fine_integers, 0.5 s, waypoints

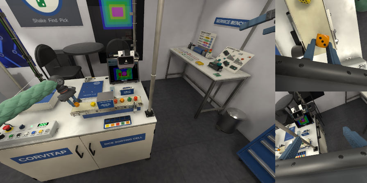R 508 -540 1544, 87 5 -49, -2 -99 -14, 110. L 828 347 1013, -7 -25 -97, -86 50 -7, 29. Base. Camera 147 -19 1603, 77 -15 -62, -19 -98 0
50772,-53965,154351,-26204,1351,-15189,11000,82821,34689,101340,14524,-25617,2737,2869,0,0,0

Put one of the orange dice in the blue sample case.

50697,-53962,154381,-26199,1343,-15213,11000,77326,26003,102100,10887,-31928,5422,0,-24,-67,-5
